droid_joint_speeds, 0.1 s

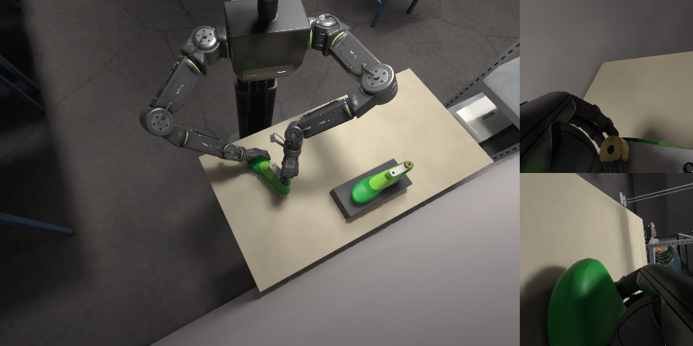R joints 75 45 -130 111 -8 5 13, 356 -66 29, 44 37 -82, -56 83 7, 81, tips 12 -10 103, 16 89 104, 3 86 105, -11 83 103, -23 82 89. L joints 104 18 -128 114 43 -54 102, 480 7 160, 0 1 -100, -95 30 0, 21, tips 15 -23 104, 21 -57 105, 5 -56 105, -9 -36 47, -18 -35 43. Torso joints 843. Base. Camera 810 -182 1099, -35 9 -93, 18 98 3

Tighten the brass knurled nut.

[-0.04, -0.01, 0.02, -0.03, -0.01, 0.01, -0.01, 0.14, -0.004, -0.016, -0.001, 0.001, 0.018, -0.004, 0.000, 0.012, 0.004, 0.000, 0.000, 0.000, 0.000, 0.000, 0.000, 0.05, 0.18, -0.16, -0.29, 0.62, 1.28, -2.00, 0.91, 0.000, 0.000, 0.000, 0.000, 0.000, 0.000, 0.000, 0.000, 0.000, 0.000, 0.000, 0.000, 0.000, 0.000, 0.000, 0.010, 0.000, 0.000, 0.00]
